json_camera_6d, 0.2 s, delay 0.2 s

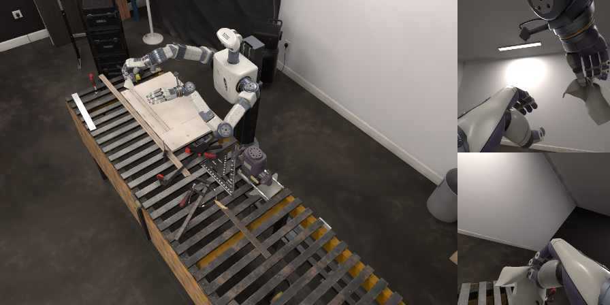R -559 -413 1881, -52 63 58, -85 -29 -44, 0, tips 15 40 125, 22 51 126, 4 49 126, -12 47 122, -28 49 109. L -434 -305 1908, -92 38 12, 12 -2 99, 40, tips 15 -20 124, 21 -74 125, 4 -75 125, -12 -75 122, -27 -77 109. Base. Camera 2492, 4 -63 -77
{"right": {"position": [-0.559, -0.413, 1.881], "rotation": [0.111, 0.718, -0.687, -0.849, -0.291, -0.441], "gripper": 0.000, "thumb": [0.015, 0.040, 0.125], "index": [0.022, 0.051, 0.126], "middle": [0.004, 0.049, 0.126], "ring": [-0.012, 0.047, 0.122], "little": [-0.028, 0.049, 0.109]}, "left": {"position": [-0.434, -0.305, 1.908], "rotation": [-0.382, -0.924, 0.024, 0.118, -0.023, 0.993], "gripper": 0.040, "thumb": [0.015, -0.020, 0.124], "index": [0.021, -0.074, 0.125], "middle": [0.004, -0.075, 0.125], "ring": [-0.012, -0.075, 0.122], "little": [-0.027, -0.077, 0.109]}, "base": [0.000, 0.000, 0.000]}

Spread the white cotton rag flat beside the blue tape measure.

{"right": {"position": [-0.555, -0.426, 1.874], "rotation": [0.062, 0.721, -0.691, -0.851, -0.323, -0.413], "gripper": 0.000, "thumb": [0.021, 0.084, 0.098], "index": [0.018, 0.023, 0.111], "middle": [0.005, 0.035, 0.118], "ring": [-0.012, 0.047, 0.122], "little": [-0.027, 0.050, 0.109]}, "left": {"position": [-0.431, -0.314, 1.905], "rotation": [-0.385, -0.923, -0.016, 0.067, -0.045, 0.997], "gripper": 0.040, "thumb": [0.015, -0.019, 0.124], "index": [0.021, -0.075, 0.126], "middle": [0.004, -0.075, 0.125], "ring": [-0.012, -0.074, 0.122], "little": [-0.027, -0.077, 0.109]}, "base": [0.000, 0.000, 0.000]}
